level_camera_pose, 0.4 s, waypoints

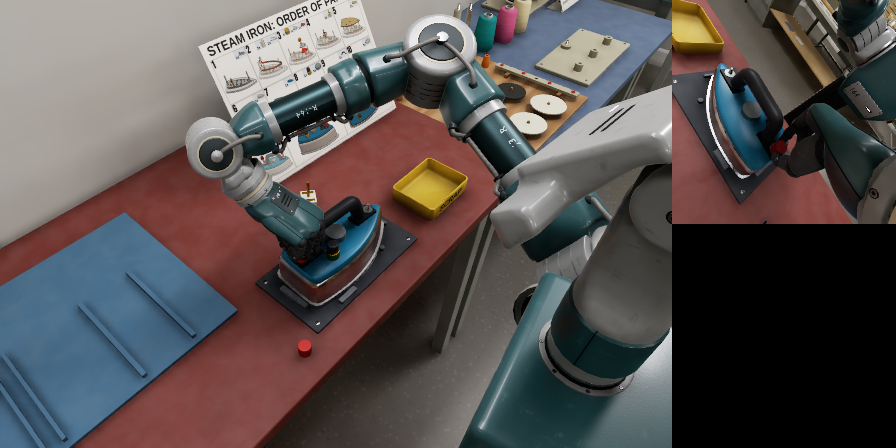R -55 602 513, 0 100 0, 97 0 -24, 6, tips 16 32 124, 15 61 126, 7 45 63, -10 42 56, -22 41 51. Base. Camera 707, 0 72 69, 100 0 0
R486651378500600500597500476006t500500500i500500500m500500500r500500500l500500500 B500500500

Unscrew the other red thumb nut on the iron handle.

R486650378500600500598500480006t499499500i500501500m500499500r500501499
